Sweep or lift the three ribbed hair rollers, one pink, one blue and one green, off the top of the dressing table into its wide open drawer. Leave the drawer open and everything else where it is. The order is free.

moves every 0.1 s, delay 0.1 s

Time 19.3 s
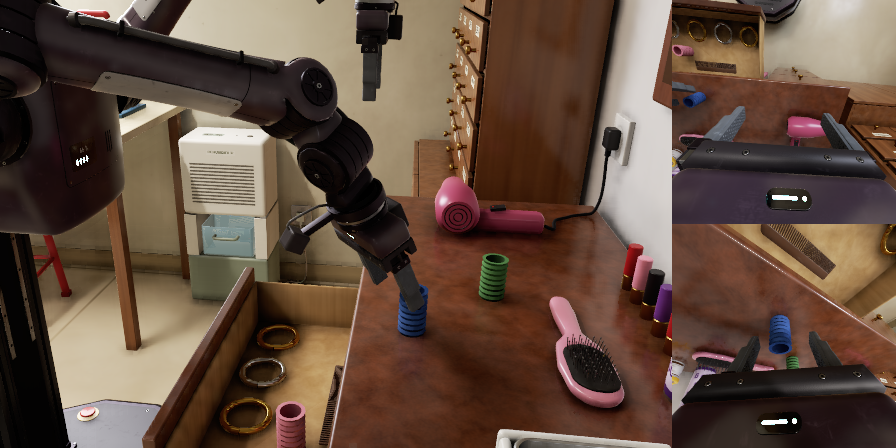C522 R524596428538590522451499587071e432511380 L518545506500600500513500599110e446485534

R508509505
R507508504e511509505
R505507504
R502504502e506508502
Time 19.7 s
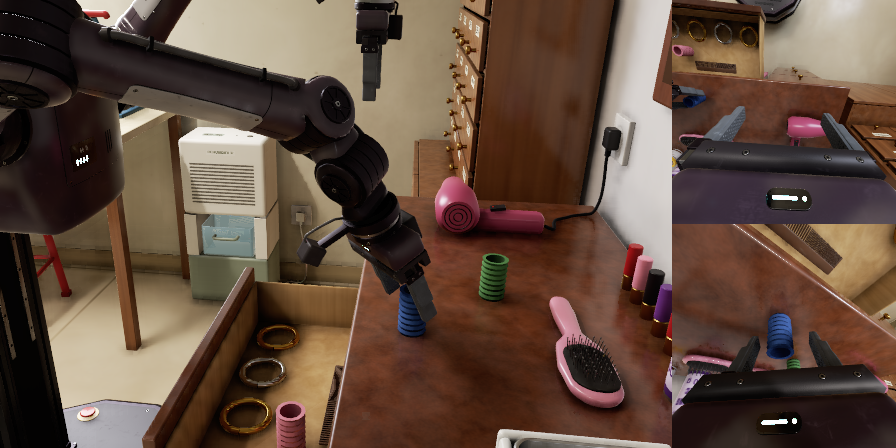C522 R528600429538590522451499587071e437514383 L518545506500600500513500599110e446485534

hold
hold
hold
R500499500500500500497
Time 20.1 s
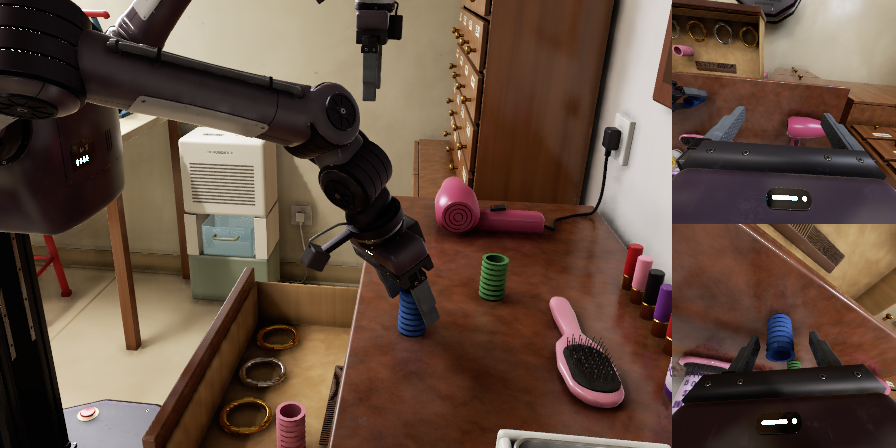C522 R529602430538590522451500587071e437515383 L518545506500600500513500599110e446485534

R501499499
R501499499
hold
hold
